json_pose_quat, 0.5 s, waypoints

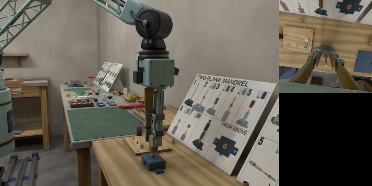R 668 -780 97, 0 0 -100, 1 -100 0, 40. Camera 394 -1458 346, 32 94 -15, 95 -32 0
{"arm": {"position": [0.668, -0.780, 0.097], "rotation": [0.000, 1.000, 0.006, 0.000], "gripper": 0.040}}

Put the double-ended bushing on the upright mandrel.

{"arm": {"position": [0.739, -0.769, 0.107]}}
